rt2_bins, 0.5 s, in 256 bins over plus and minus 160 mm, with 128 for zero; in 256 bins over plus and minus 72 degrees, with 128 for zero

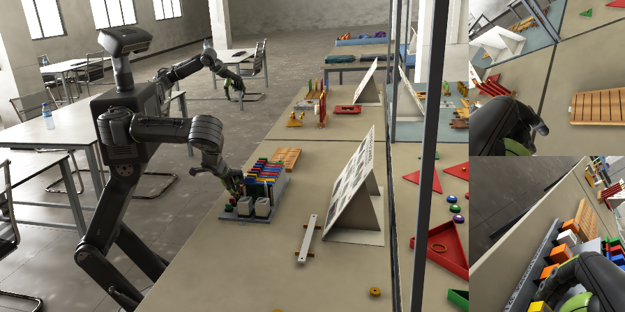R 376 17 40, 28 -2 -96, 21 98 4, 10, tips 14 33 125, 24 58 125, 7 57 125, -10 43 56, -22 42 51. L 379 450 336, 0 -1 -100, -94 -34 0, 35, tips 15 -12 124, 15 -81 126, 6 -43 74, -10 -41 66, -22 -39 59. Base. Camera 532 -1401 756, -10 93 -36, 99 6 -10

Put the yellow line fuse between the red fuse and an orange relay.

0 128 125 155 128 128 127 188 128 119 129 128 136 129 128 139 129 128 127 131 128 126 133 129 128 128 128 128 128 163 128 128 128 128 128 128 128 128 128 128 128 128 128 128 128 128 128 128
